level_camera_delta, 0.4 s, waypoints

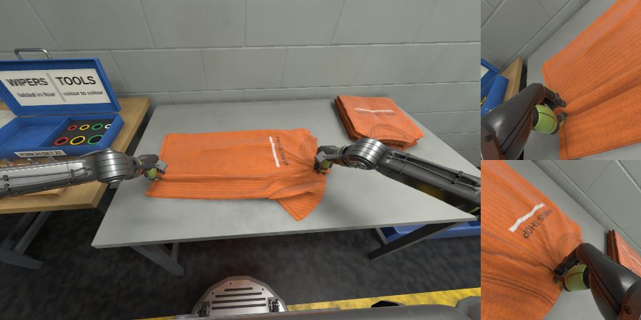R 292 505 410, -1 100 2, -7 -2 100, 0, tips 15 37 126, 21 52 126, 4 52 126, -13 47 121, -28 49 110. L -293 508 371, 0 100 3, 7 3 -100, 0, tips 16 -43 122, 24 -55 125, 4 -54 124, -12 -51 122, -28 -53 109. Base. Head -3 48. Camera 1323, 0 74 67, 100 0 0

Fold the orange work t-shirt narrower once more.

R501503499500500500500t506545476i498478489m501486493r500500500l500501500 L500502500500500500500t504470483i495520491m501510496r500502500l500501500 B500500500
